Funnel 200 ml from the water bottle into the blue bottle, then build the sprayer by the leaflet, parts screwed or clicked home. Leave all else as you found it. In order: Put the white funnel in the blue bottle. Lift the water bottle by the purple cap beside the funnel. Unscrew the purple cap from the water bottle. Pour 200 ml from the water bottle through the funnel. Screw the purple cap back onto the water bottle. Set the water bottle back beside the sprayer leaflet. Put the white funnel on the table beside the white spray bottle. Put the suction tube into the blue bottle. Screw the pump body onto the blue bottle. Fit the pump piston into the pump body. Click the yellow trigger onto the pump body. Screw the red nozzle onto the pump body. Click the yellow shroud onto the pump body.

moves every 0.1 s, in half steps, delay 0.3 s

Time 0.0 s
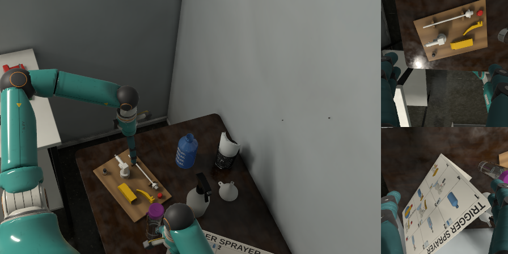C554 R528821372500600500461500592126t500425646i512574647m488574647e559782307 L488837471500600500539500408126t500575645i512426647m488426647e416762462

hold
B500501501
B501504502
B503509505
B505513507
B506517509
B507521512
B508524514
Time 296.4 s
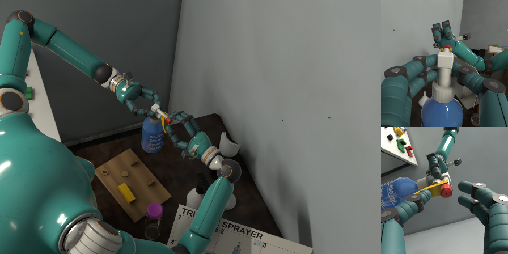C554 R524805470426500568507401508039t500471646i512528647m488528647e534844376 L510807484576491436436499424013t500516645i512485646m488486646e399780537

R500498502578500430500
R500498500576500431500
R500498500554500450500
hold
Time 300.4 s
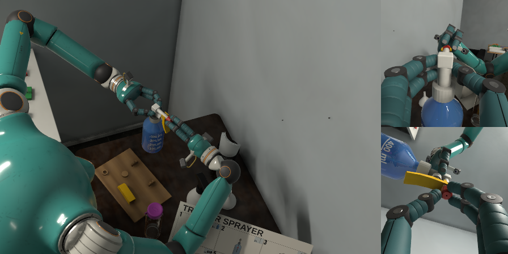C554 R524805470427500569485403483008t500488645i512512646m488513646e533845377 L510807483576491436436500424013t500516645i512485646m488486646e399780537

R500498498423500573500
R500500500423500573500
R500500498420500572500
R500498498420498572500
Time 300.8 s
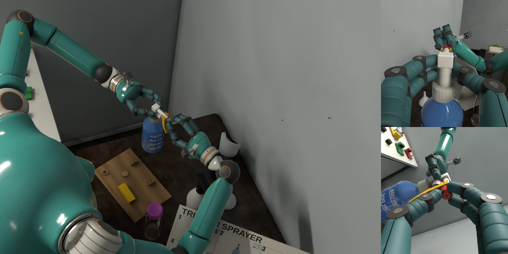C554 R523804470427500568538417540007t500488645i512511646m488512646e537842372 L510807483576491436436500423013t500516645i512485646m488486646e399780537

R500498500423500573500
R500498500423500573500e525472476
R500496500420498572500
R502498500420498572500
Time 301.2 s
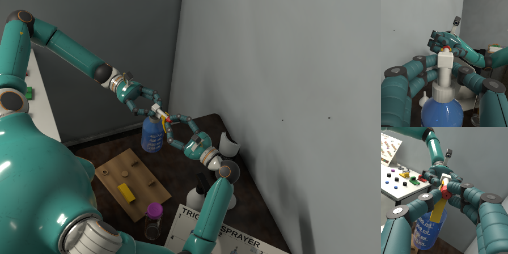C554 R523804470427500568568483572007t500488645i512511646m488512646e541838367 L510807483576491436436500423013t500516645i512485646m488486646e399780537

R500500500420500572500
R500498502420500572500
R500498502422500571500
R502500501422500571500
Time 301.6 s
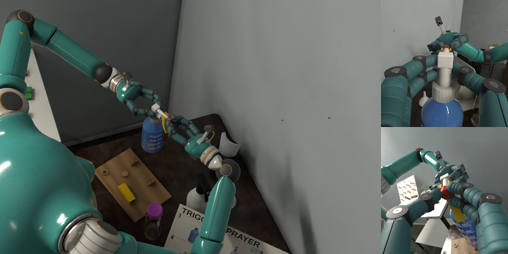C554 R523804470427499568554561558007t500488645i512511646m488512646e547831363 L510807483576491436436500423013t500516645i512485646m488486646e399780537

R500500500420500572500e521458483
R500500502420500572500e516470488
R500500502422500571500
R502502501431500563500
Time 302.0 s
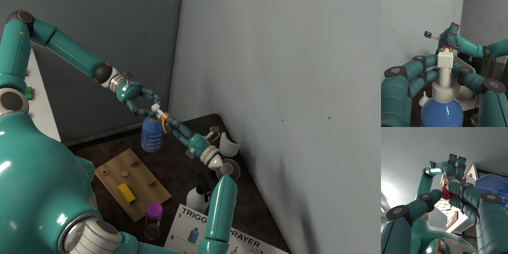C554 R523803470427499568507599508007t500488645i512511646m488512646e551823359 L510807483576491436436500424013t500516645i512485646m488486646e399780537

R502498500461500536500
hold
Rt500507498i500496499m500494498
R500500500500500500500t500506498i500497499m500495498
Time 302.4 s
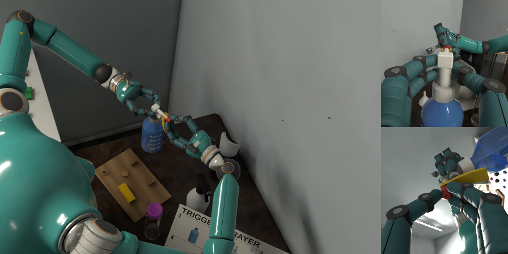C554 R524803471427500569460582458007t500488645i512511646m488512646e554818358 L510807483576491436436500424013t500516645i512485646m488486646e399780537

hold
Rt500504498i500497499m500496499
Rt500501500i500499500m500499500
Rt500499500i500501500m500501500
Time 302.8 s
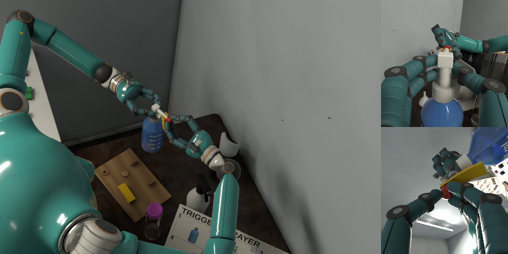C554 R524803471427499569459580457008t500487645i512512646m488513646e554818358 L510807483576491436436500424013t500516645i512485646m488486646e399780537

Rt500498500i500502500m500502500
Rt500497500i500504500m500503500
Rt500494500i500506500m500506500
Rt500487500i500514500m500514500
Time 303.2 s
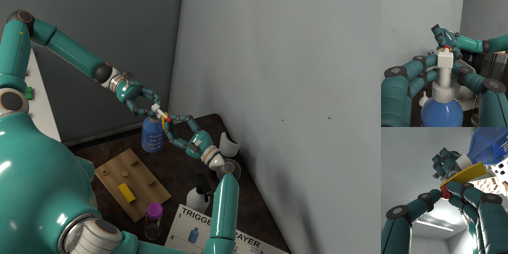C554 R524803471427499569459580457010t500486646i512513646m488514647e554818358 L510807483576491436436500424013t500516645i512485646m488486646e399780537

Rt500488500i500512500m500511500
hold
hold
hold
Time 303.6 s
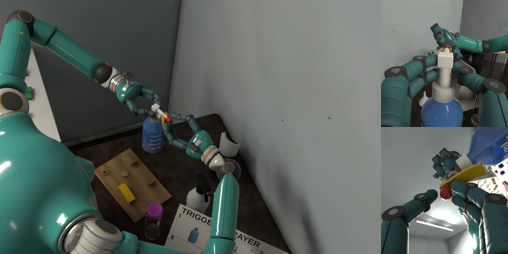C554 R524803471427500569459580457029t500476646i512522646m488523647e554818358 L510807483576491436436500424013t500516645i512485646m488486646e399780537

hold
R500500498503500497500
R501500498513500487500
R501500498529500473500
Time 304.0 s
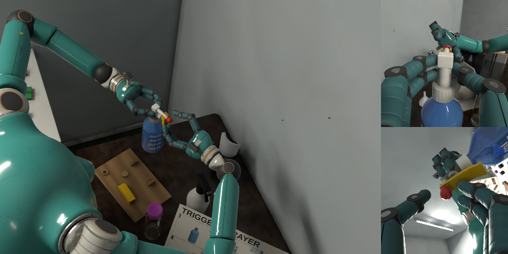C554 R524803471427500569459580457039t500471646i512528646m488527647e554818358 L510807483576491436436500424013t500516645i512485646m488486646e399780537

R500500498553500453500
R498500499569500437500
R500500498574500431500
R500500498576500431500
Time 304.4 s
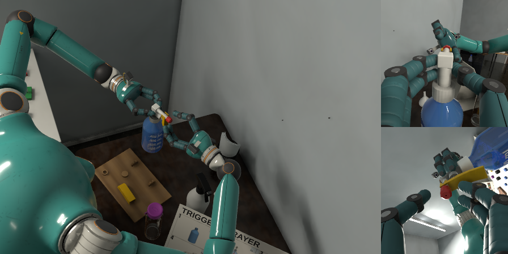C554 R524803470427500569472592471039t500471646i512528646m488527647e552822359 L510807483576491436436500424013t500516645i512485646m488486646e399780537

R500500498576500431500
R498500499576500429500
R498502499578502429500
R498502500578500430500e479528515
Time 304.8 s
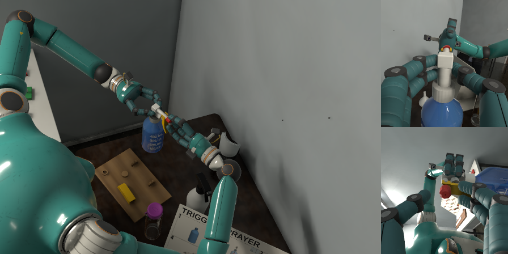C554 R524803470427499568524594526039t500471646i512528646m488527647e547830362 L510807483576491436436500424013t500516645i512485646m488486646e399780537

R500500500576500431500
R500500500576500429500
R500502500576500429500
R500502500576500431500
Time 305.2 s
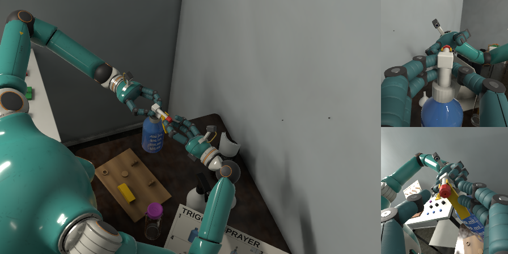C554 R523804470427499568562540567039t500471646i512528646m488527647e543836366 L510807483576491436436500424013t500516645i512485646m488486646e399780537

R500502500576500431500
R500502500576500431500
R500502500576502429500
R500502502576502429500
